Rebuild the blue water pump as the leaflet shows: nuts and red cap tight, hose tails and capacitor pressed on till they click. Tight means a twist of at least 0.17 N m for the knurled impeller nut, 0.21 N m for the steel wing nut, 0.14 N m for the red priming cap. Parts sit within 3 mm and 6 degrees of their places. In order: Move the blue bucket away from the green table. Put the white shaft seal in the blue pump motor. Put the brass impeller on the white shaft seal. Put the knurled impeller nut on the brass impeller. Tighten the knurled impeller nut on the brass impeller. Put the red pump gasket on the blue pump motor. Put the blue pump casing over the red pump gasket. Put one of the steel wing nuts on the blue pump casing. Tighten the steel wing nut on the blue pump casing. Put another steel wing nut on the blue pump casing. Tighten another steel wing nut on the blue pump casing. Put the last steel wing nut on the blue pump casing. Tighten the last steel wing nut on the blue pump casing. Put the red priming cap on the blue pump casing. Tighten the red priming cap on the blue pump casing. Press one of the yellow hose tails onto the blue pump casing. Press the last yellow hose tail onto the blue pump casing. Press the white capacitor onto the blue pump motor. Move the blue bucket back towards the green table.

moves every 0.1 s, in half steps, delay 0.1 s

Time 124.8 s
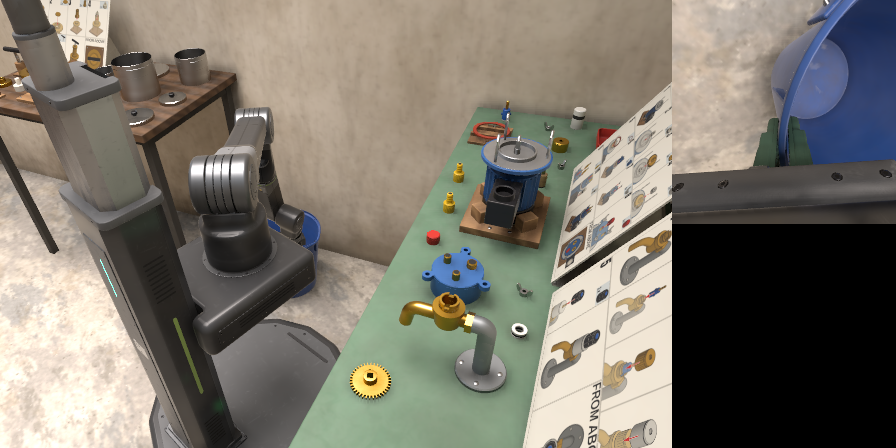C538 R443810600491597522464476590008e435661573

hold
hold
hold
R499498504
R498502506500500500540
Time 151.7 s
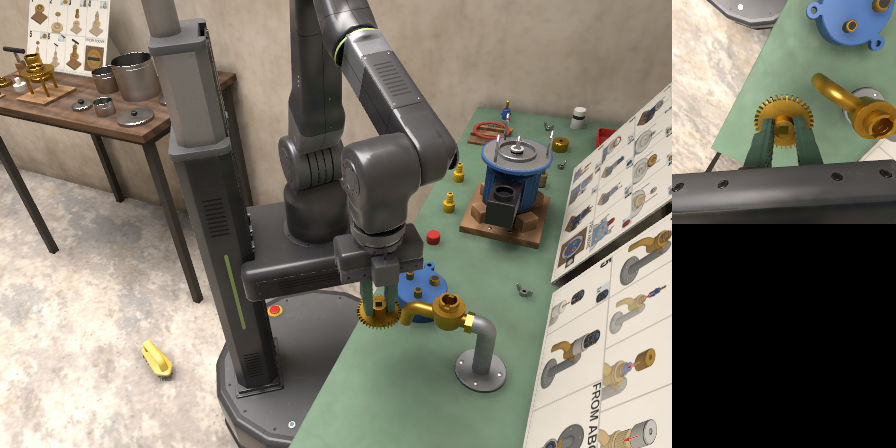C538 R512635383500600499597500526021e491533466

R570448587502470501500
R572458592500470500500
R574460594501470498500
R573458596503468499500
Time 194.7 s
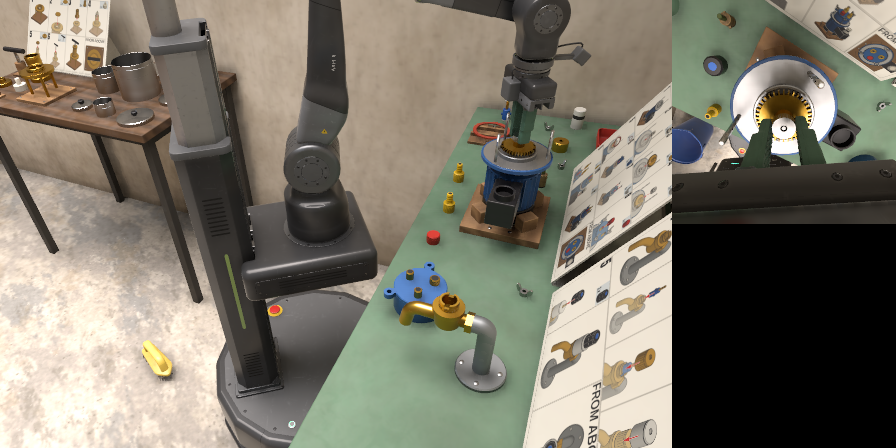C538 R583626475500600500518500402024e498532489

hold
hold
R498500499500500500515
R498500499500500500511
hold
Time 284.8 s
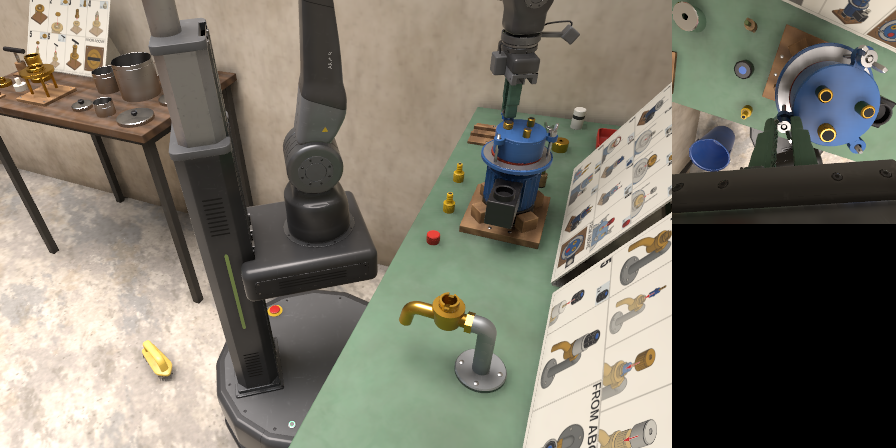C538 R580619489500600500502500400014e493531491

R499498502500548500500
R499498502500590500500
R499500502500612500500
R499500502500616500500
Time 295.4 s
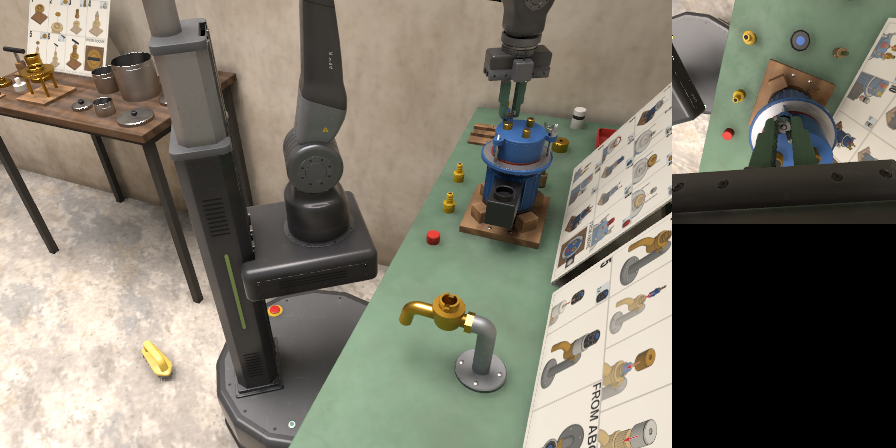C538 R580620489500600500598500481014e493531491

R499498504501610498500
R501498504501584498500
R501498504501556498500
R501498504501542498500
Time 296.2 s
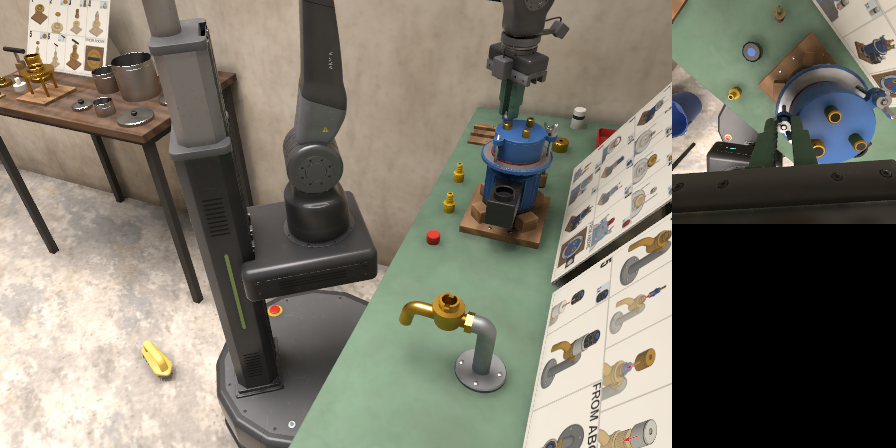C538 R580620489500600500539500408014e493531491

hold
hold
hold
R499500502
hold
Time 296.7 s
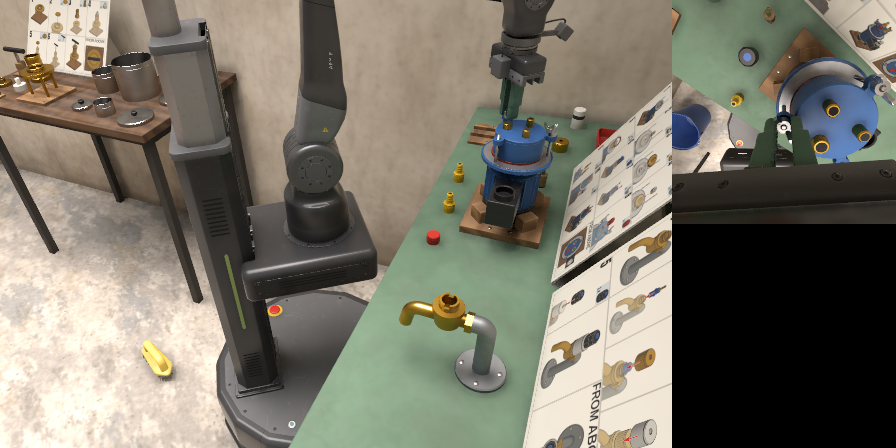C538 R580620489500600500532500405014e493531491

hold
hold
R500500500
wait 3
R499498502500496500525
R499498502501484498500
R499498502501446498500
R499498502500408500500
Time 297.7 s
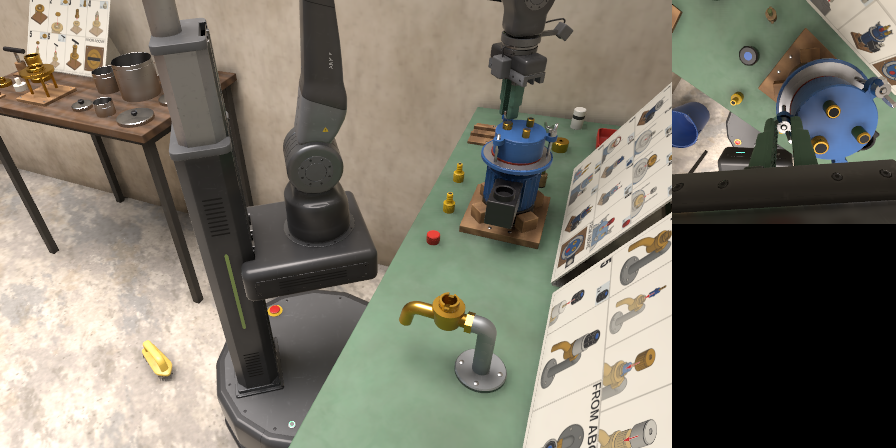C538 R580620489500600500541500409018e493531491

R499498502500390500500
R500500500500388500500
R500500500500388500500
R500500500500388500500
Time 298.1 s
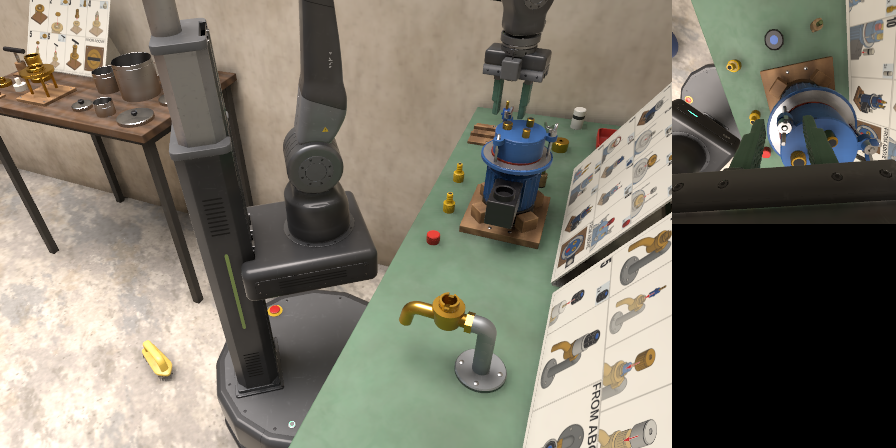C538 R580620489500600500594500467039e493531491

R498498499500386500500
R498498499500386500500
R498500499500388500500
R500500500500388500500
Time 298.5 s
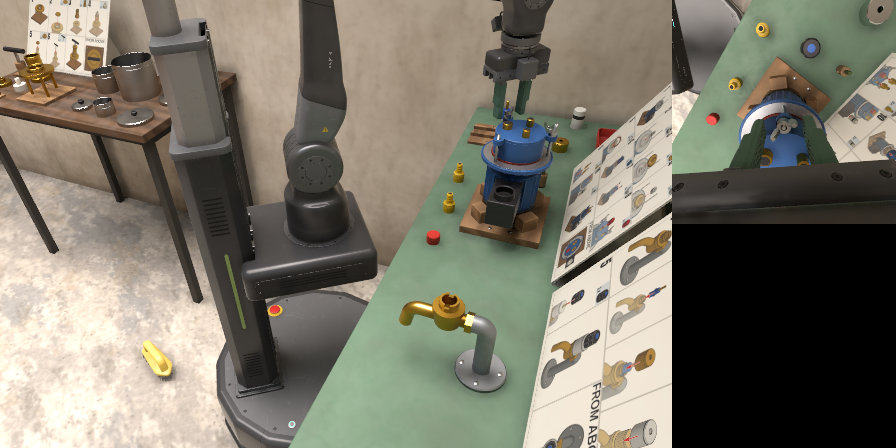C538 R580620489500600500587500549039e493531491

R499500502500386500500
R499500502500386500500
R498500499500388500500
R498498499500388500500
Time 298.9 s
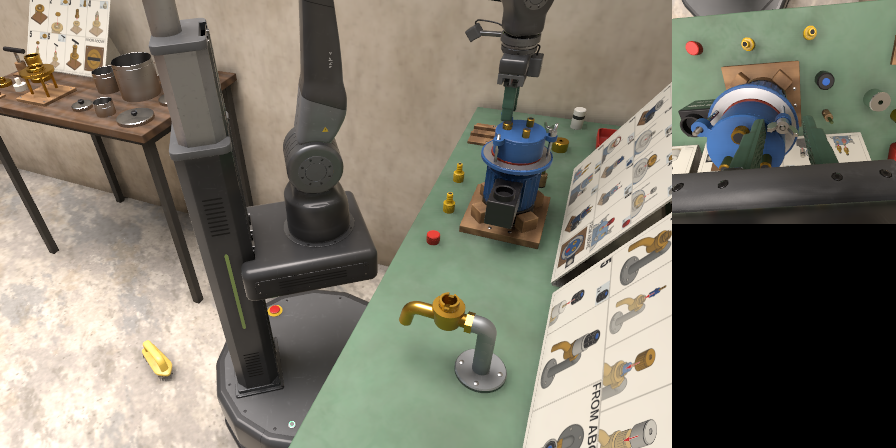C538 R580620489500600500521500598039e493531491

R500498500500388500500
R499500502500386500500
R498500499500386500500
R498500499500388500500
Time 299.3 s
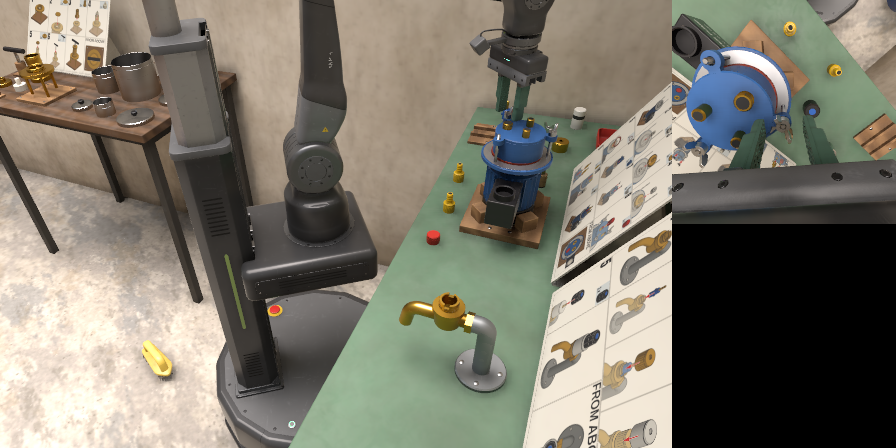C538 R580620489500600501440499580039e493531491

R498498499498388499500
R497498501498386499500
R497498501500386500500
R500500500500388500500
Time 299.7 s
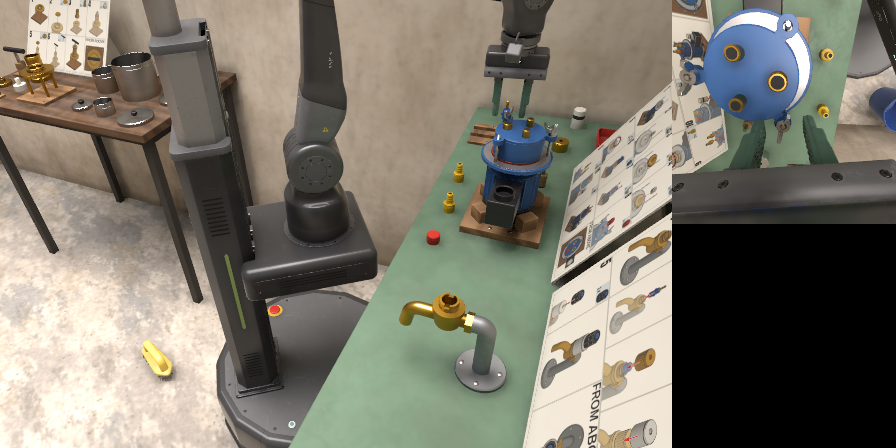C538 R580620489500600500400500509039e493531491

R500500500501388498500
R498500499500388500500
R498498499500388500500
R500500500500386500500
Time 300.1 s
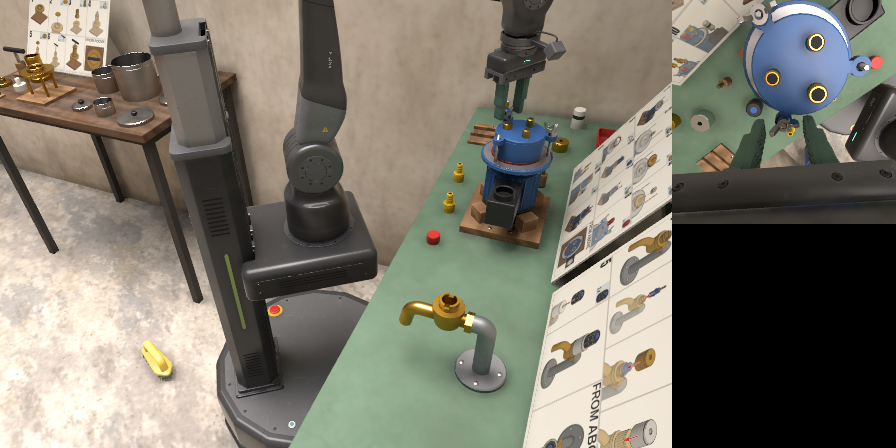C538 R580620489500600500427500431039e493531491

R500500500500386500500
R500498500500394500467
R500498500500434500500
hold
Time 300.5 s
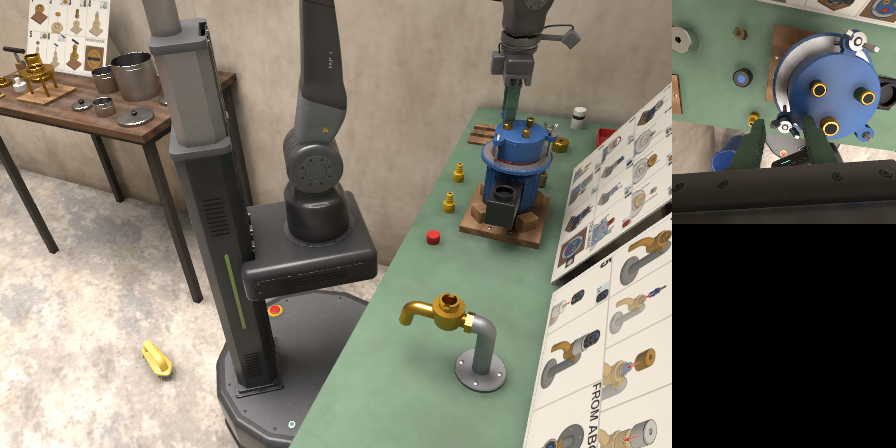C538 R580620489500600500497500400039e493531491

hold
hold
hold
R499500502500508500500
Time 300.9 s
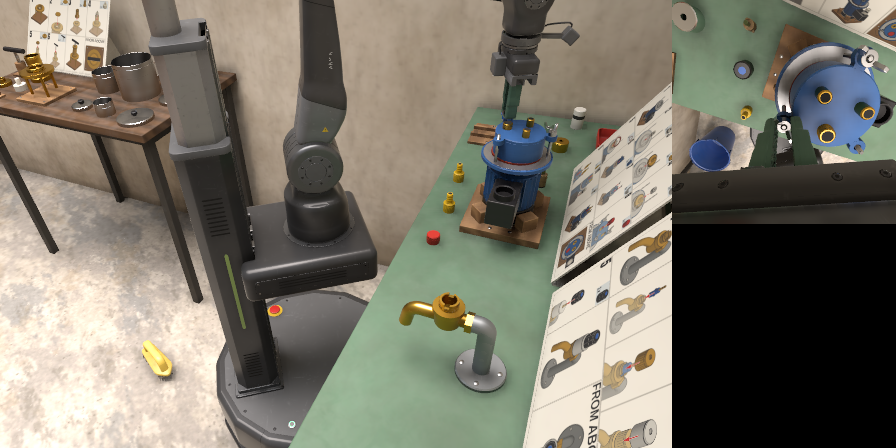C538 R580620489500600500501500400014e493531491

R499500504500546500500
R499500504500588500500
R499500502500608500500
R499500502500612500500
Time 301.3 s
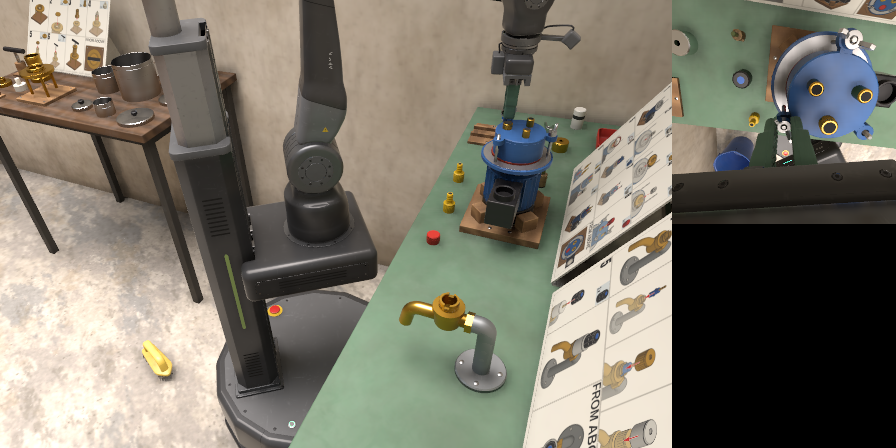C538 R580620489500600500461500408014e493531491

R499500502500614500500
R499500502501608498500
R499500502500582500500
R499500502500556500500
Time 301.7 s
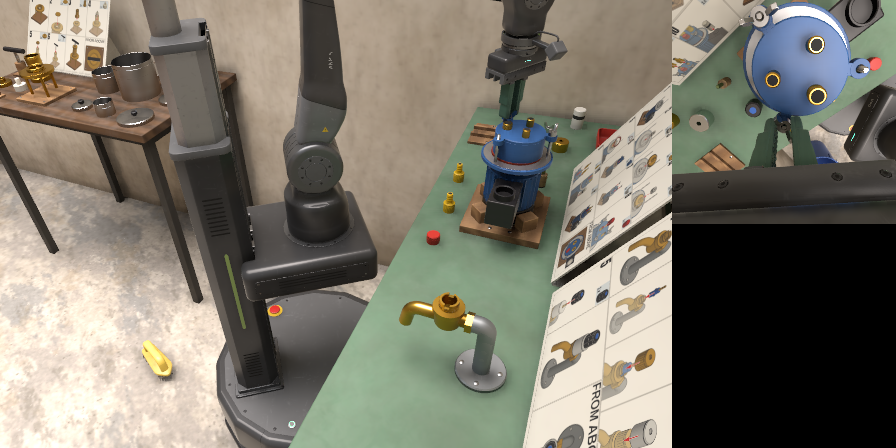C538 R580620489500600500408500462014e493531491

R499500502500542500500
R499500502500540500500
R499500502500540500500
R499500502500544500500
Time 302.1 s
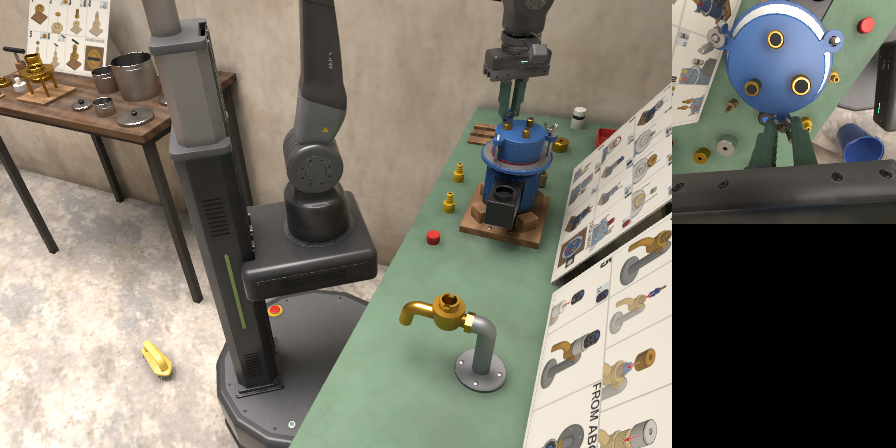C538 R580620489500600500400500492014e493531491

R499500502500568500500
R497500501502594501500
R500500500500474500500
hold
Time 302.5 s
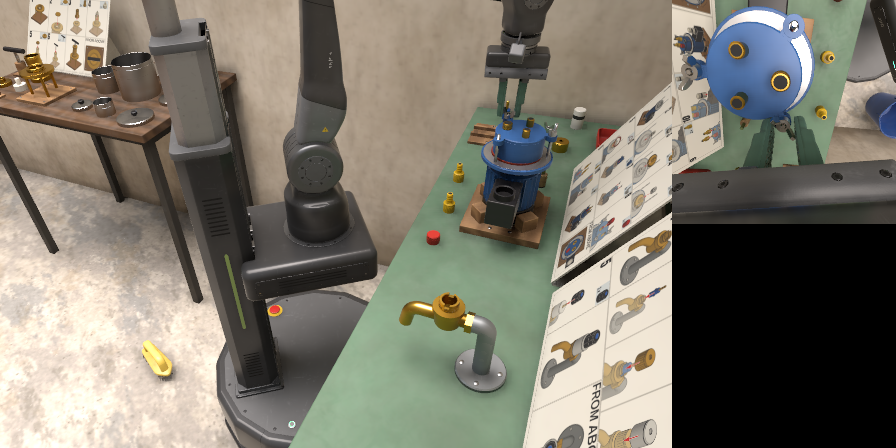C538 R580620490500600501406500533022e493531491

hold
hold
hold
hold
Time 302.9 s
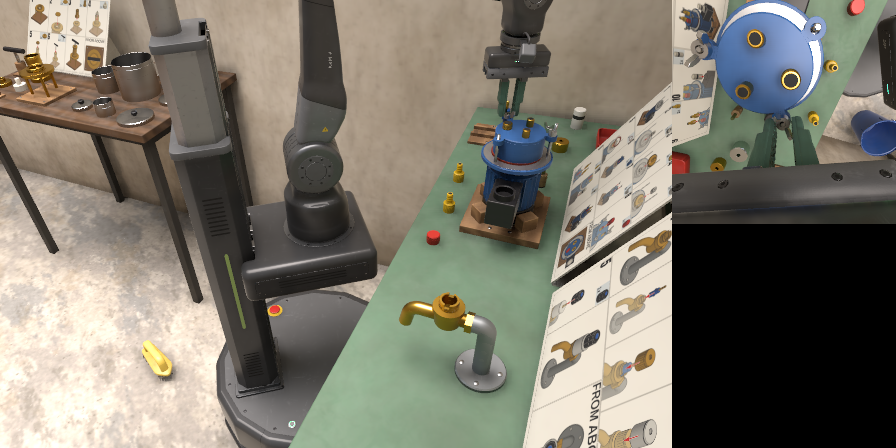C538 R580620490500600500400500503016e493531491

hold
hold
hold
hold
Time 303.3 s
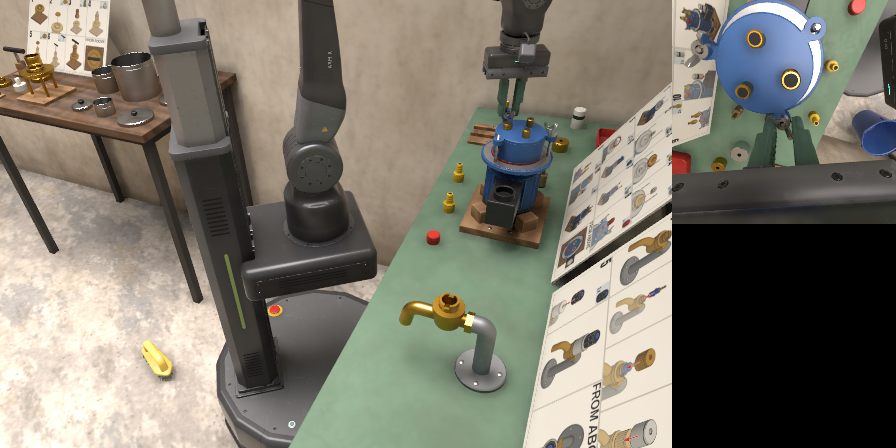C538 R580620490500600500400500503016e493531491

R501500498500500500500
hold
hold
hold
R500500500500500500500
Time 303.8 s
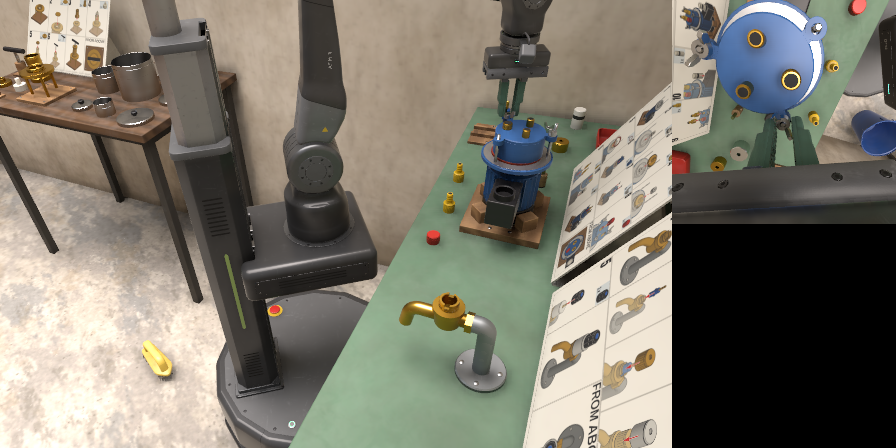C538 R580620490501600500400501503016e492531491

hold
hold
hold
hold
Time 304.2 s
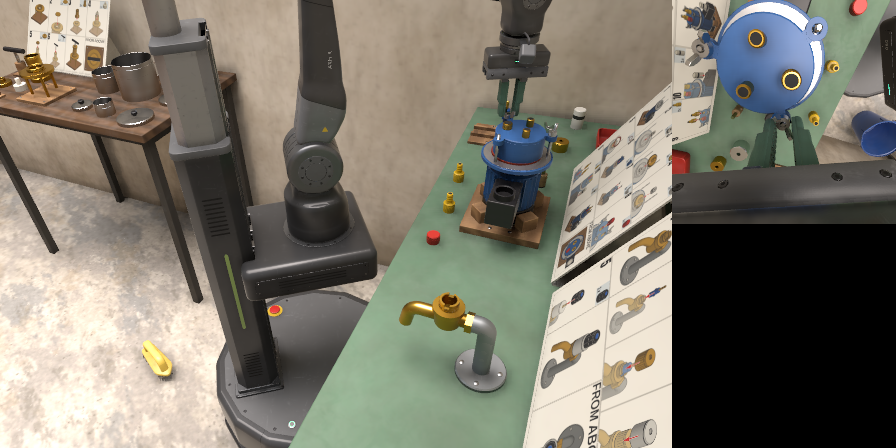C538 R580620490501600500400501502016e492531491

R500500500500502500523
hold
hold
hold
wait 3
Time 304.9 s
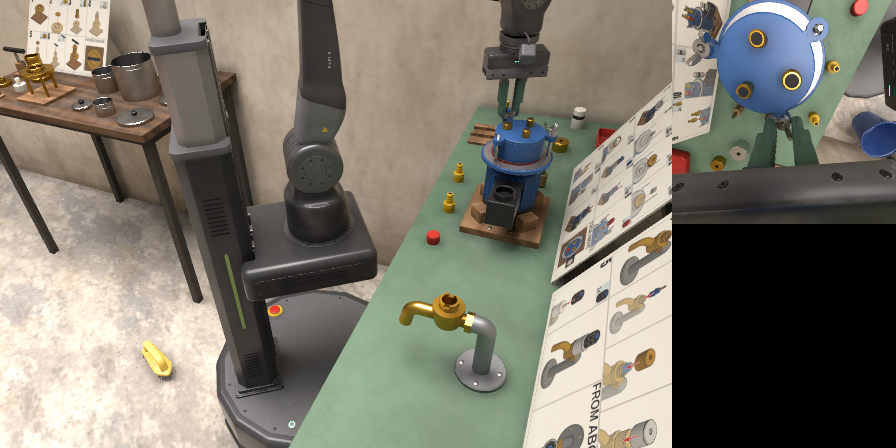C538 R580620490501600500400501502024e492531491

hold
hold
hold
R498490499499502502500
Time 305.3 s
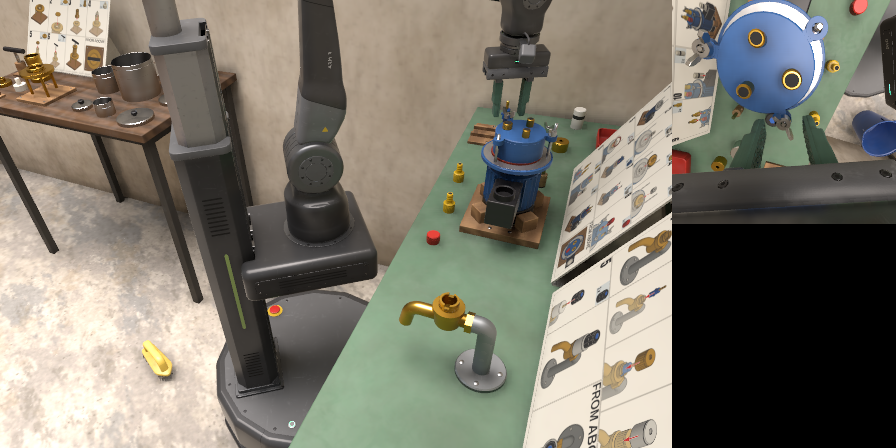C538 R580620490501600500400501503039e492531491

R499474496499504502500
R508464507
R525466534500498500500
R543484561500494500495
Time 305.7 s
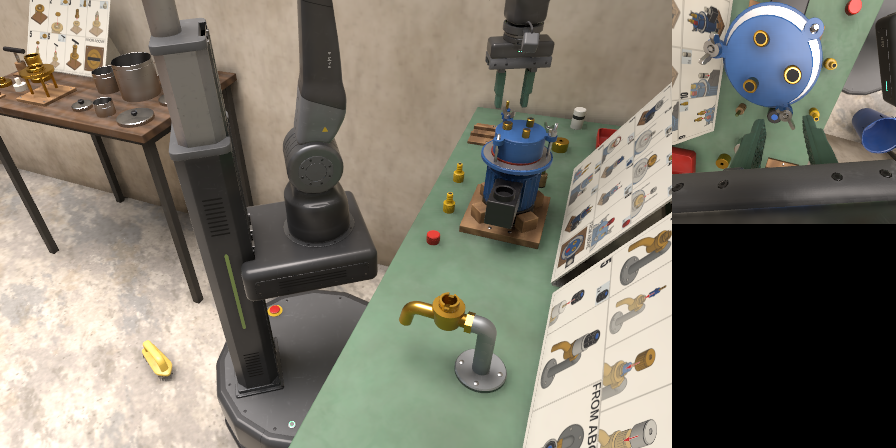C538 R583614492500600500400500504039e493531491

R557516582500488500500
R566542594500482500500
R568554599500478500505
R567558596500478500500
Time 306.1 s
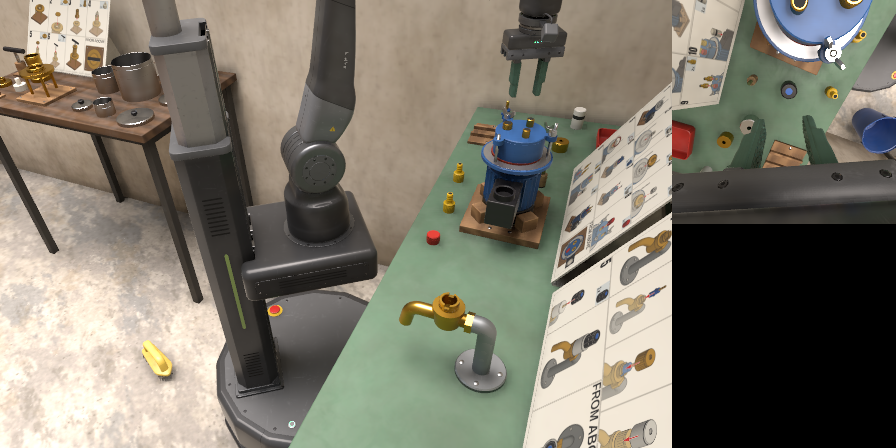C538 R596621512499600499400499492034e509535499

R566560592501478498500
R567560590503478499500
R565558589503478499500
R563558589501478498500
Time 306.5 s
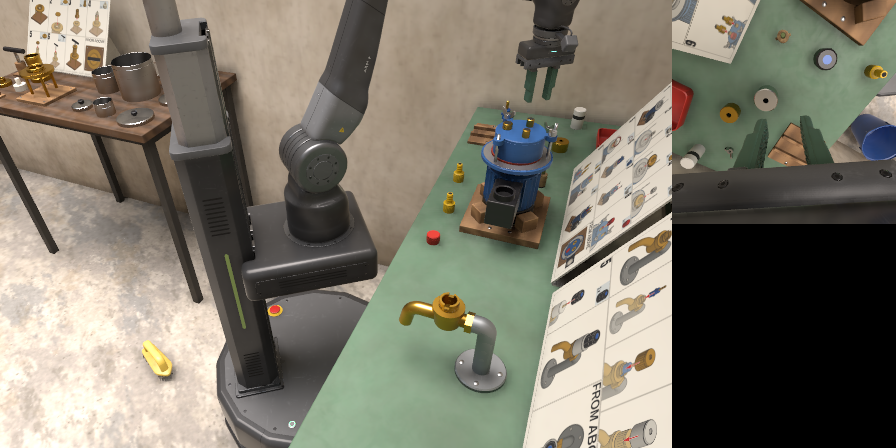C538 R611634531499600499403499476034e527543510

R564556591501476498500
R566556592503476499500
R568556593503478499500
R563554589501480498500
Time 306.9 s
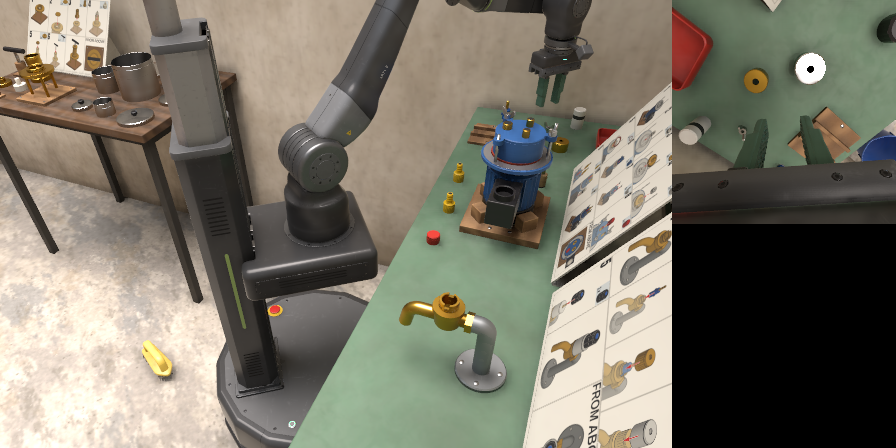C538 R626646552499600499409499459034e543558524

R557552580501484498500
R549550567503488499500
R537548548
R522542529
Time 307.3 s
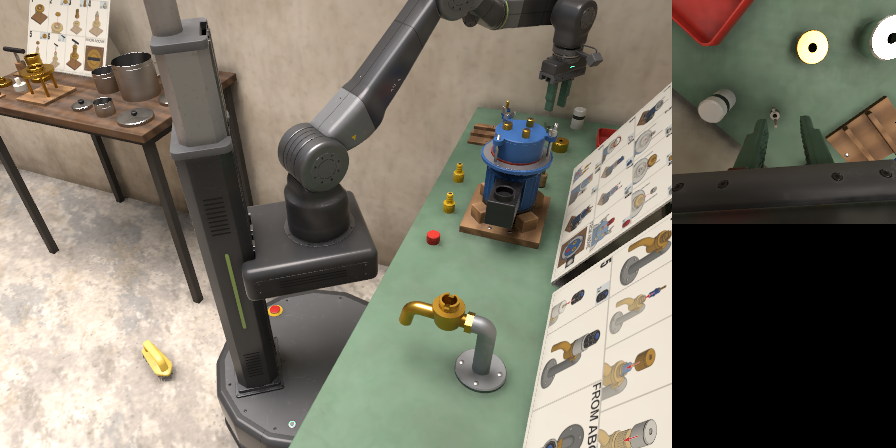C538 R636657567499600499413499451034e553573534

R509534511
R502522501
R499508497
hold
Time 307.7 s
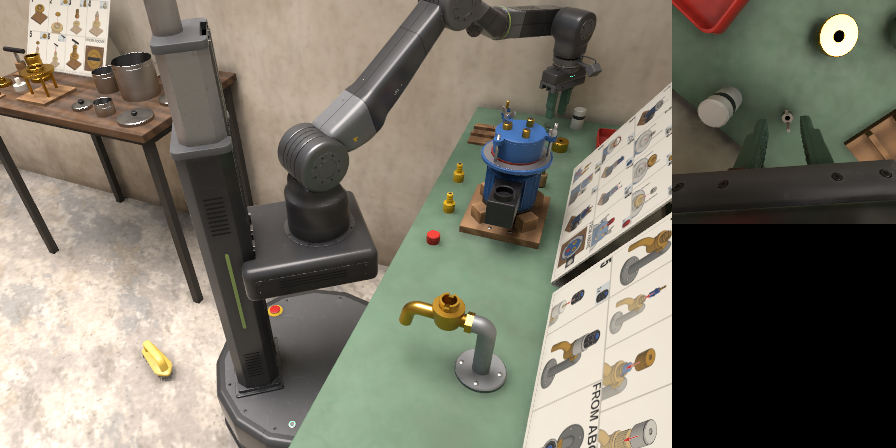C538 R638663568500600500413500451034e555576536

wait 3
R499498497
R499498496
hold
hold
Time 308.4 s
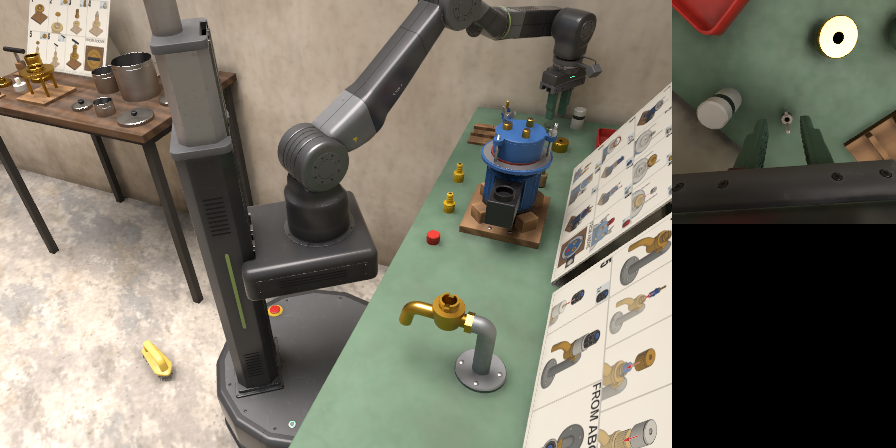C538 R638663568500600500413500451034e555576535

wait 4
R492508506500498500500
R486520510500496500500
R487532508
R491538503500498500500
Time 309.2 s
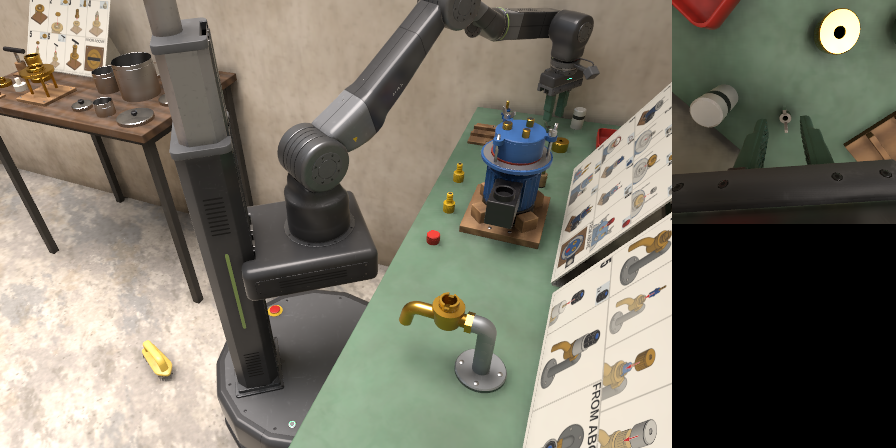C538 R636666569500600500413500450034e555577537

R493536502
R496524501
R498510499
hold
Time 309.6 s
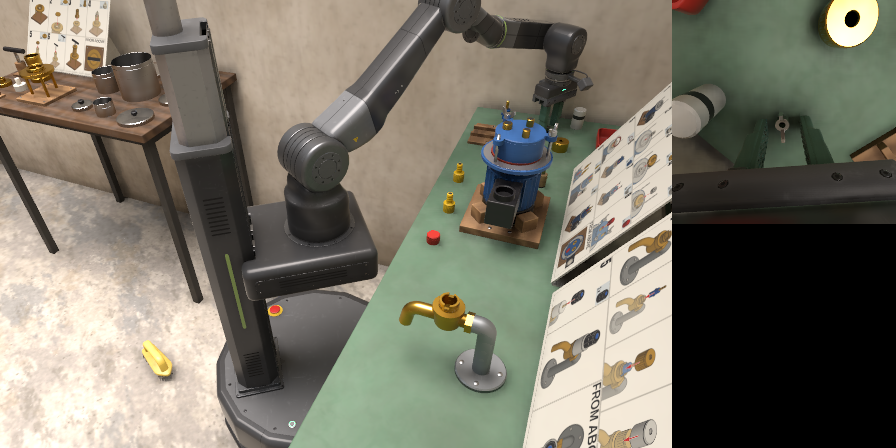C538 R635673570500600500414500449034e556579538

hold
R499498497500500500473
hold
hold
hold
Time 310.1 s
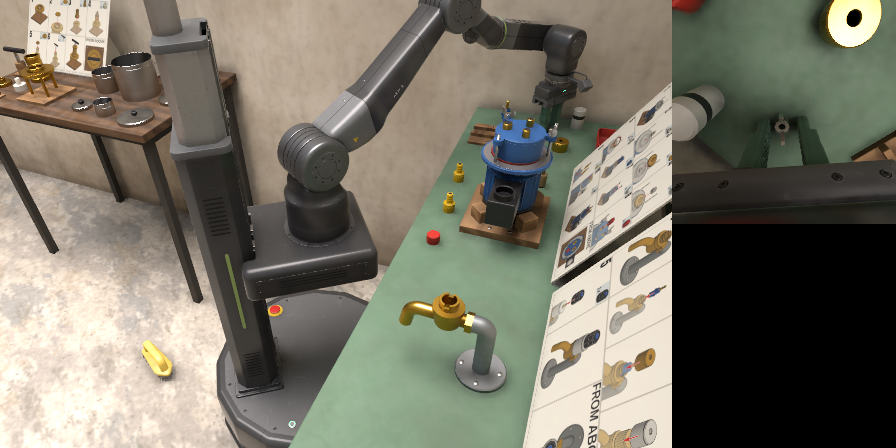C538 R635673570500600500414500449013e556579538

hold
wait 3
R499480497
R497460497
R494434492
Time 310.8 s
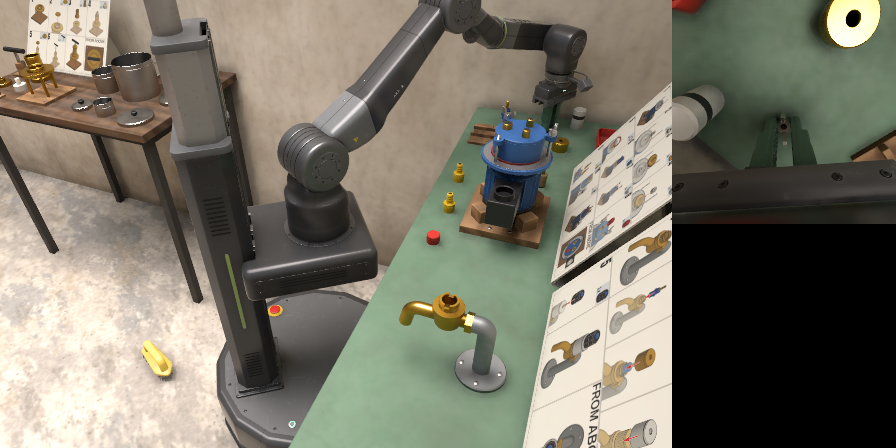C538 R635670570500600500414500449013e555577537

R489420482
R475412456500498500500
R457416428500494500500
R447424413500490500500
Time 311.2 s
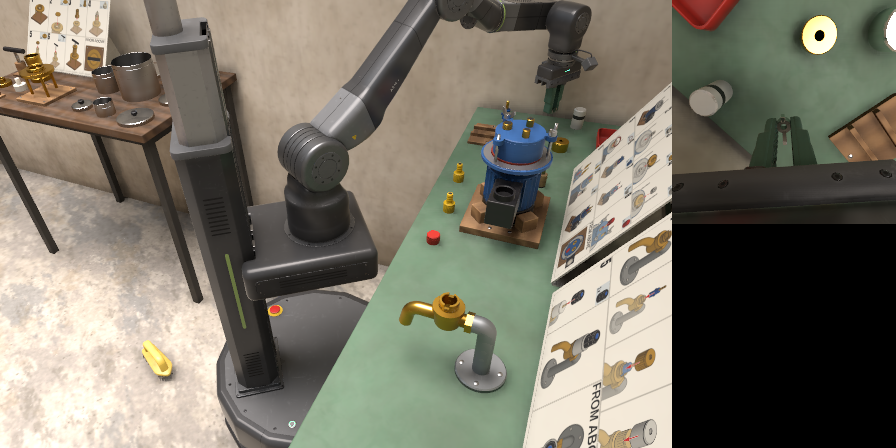C538 R631654563500600500414500448013e547564530

R442432409500488500500
R440440408500488500500
R439442406499488502500
R436442402499488502500
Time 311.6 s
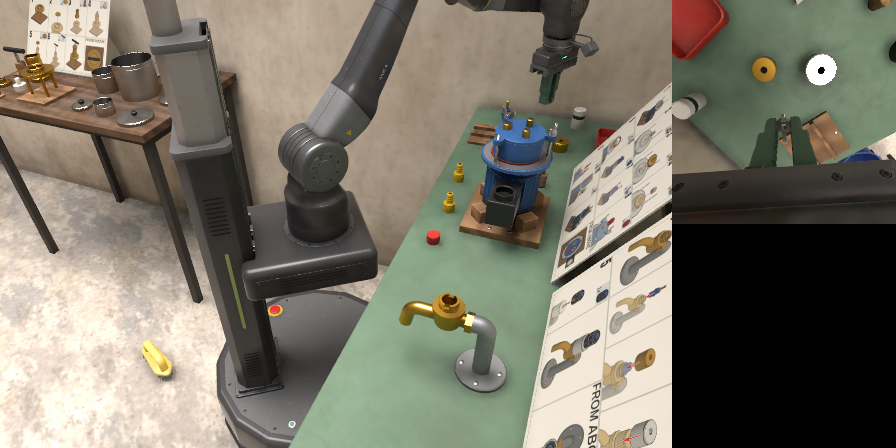C538 R619640544501600501419501441013e533548516

R434442402499488502500
R436440402498486499500
R440440404498486499500
R440444404499488502500
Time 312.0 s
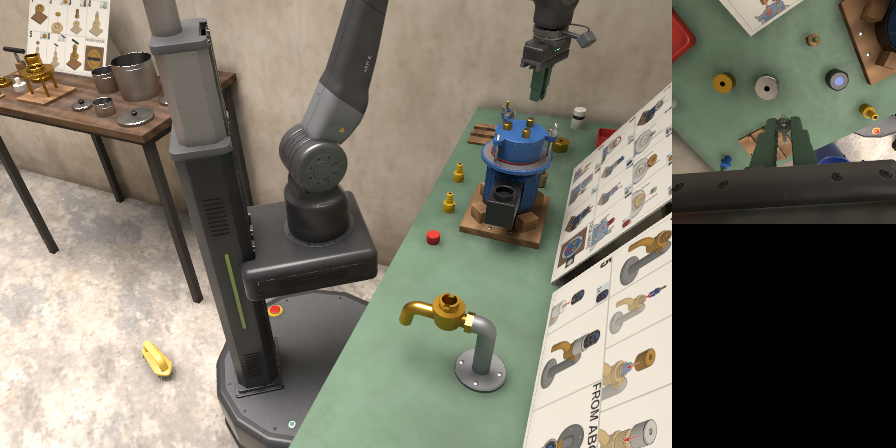C538 R605627523501600500425501434013e517538503

R440448404499488502500
R438446401499486502500
R437442399497486501500
R440442402498488499500
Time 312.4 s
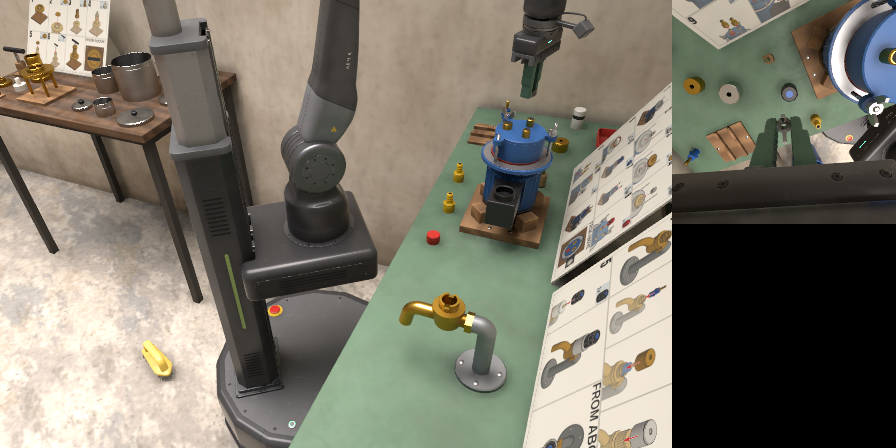C538 R592615502500600501432501427013e501532494

R443444405500488500500
R440448404499488502500
R435458404497488501500
R441488413497490501500
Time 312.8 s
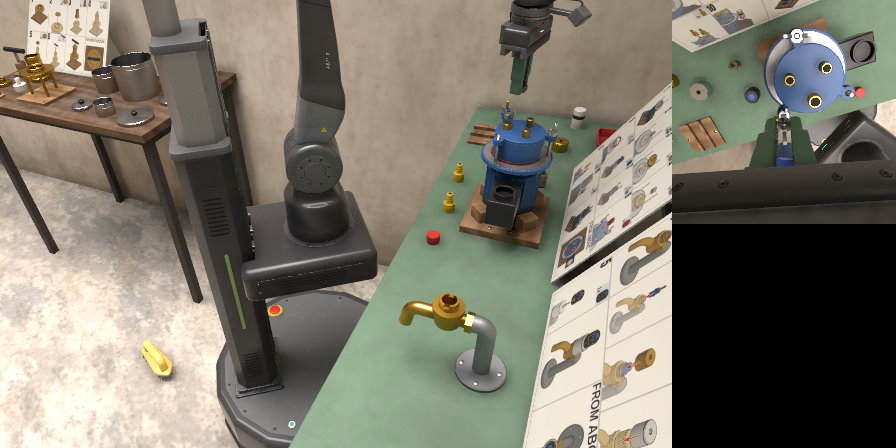C538 R579604482500600501439501421013e486530489

R452520423497492501500
R475546449
R491556476500498500500
R499548491
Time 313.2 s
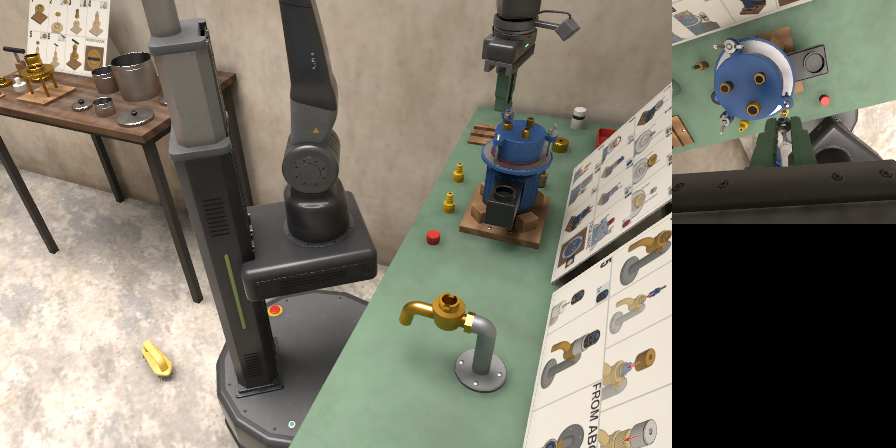C538 R570610468500600500443500418013e483530489

R499534497
R500516500
R500504500
hold
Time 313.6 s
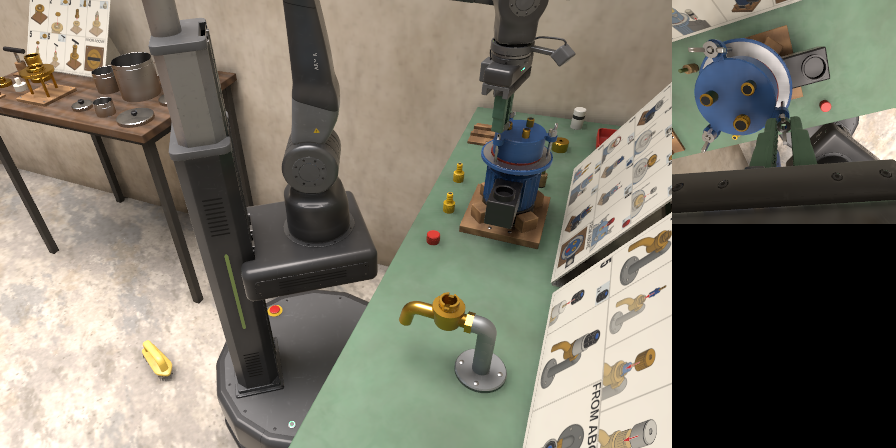C538 R570616467500600500443500418013e484530488

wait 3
R501500503
hold
hold
R499500502
